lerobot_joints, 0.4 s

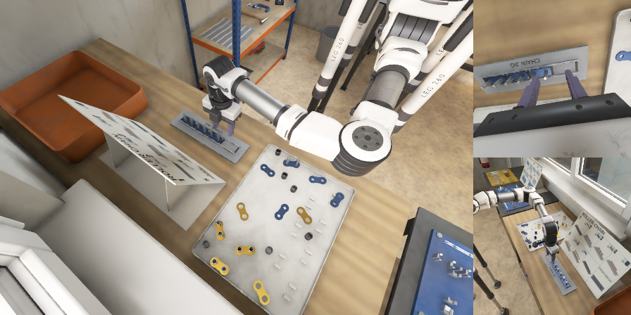R joints -11 82 92 110 99 91 78, 575 -328 883, 1 0 -100, -5 100 0, 51. Torso joints 679. Base. Camera 928 -23 1473, -42 -30 -86, -58 81 0
{"j1.pos": -11.0, "j2.pos": 82.0, "j3.pos": 92.3, "j4.pos": 110.0, "j5.pos": 98.7, "j6.pos": 90.7, "j7.pos": 77.8, "grip.pos": 46, "t1.pos": 679.1, "forward.pos": 0.0, "left.pos": 0.0, "turn_left.pos": 0.0}

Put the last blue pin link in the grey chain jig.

{"j1.pos": -28.3, "j2.pos": 82.2, "j3.pos": 94.8, "j4.pos": 127.2, "j5.pos": 99.1, "j6.pos": 91.1, "j7.pos": 68.6, "grip.pos": 49, "t1.pos": 679.2, "forward.pos": -0.1, "left.pos": -0.2, "turn_left.pos": 0.0}
